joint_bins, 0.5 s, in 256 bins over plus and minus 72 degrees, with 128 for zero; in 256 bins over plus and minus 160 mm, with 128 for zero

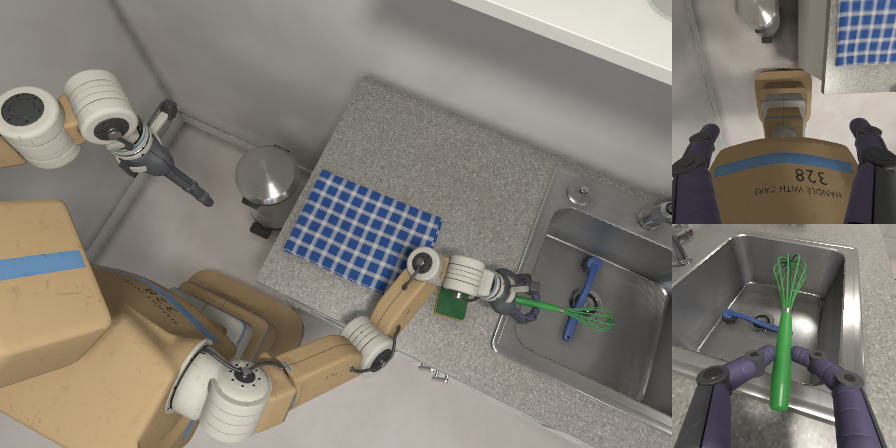R joints 38 33 -1 71 69 -68 79, 437 -735 987, 21 -79 -57, -97 -25 0, 10, tips 0 -15 145, 0 12 145. L joints 168 -13 -127 79 -20 82 -55, 284 -15 1244, 0 0 -100, 0 -100 0, 126, tips 0 75 146, 0 -74 147. Torso joints 509. Camera 141 -389 1956, 27 12 -96, 43 -90 1

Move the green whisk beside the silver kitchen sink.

119 133 162 124 102 137 134 0 128 128 128 128 128 128 128 128 128 128 128 128 128 255 128 128 128 128 128 128 128
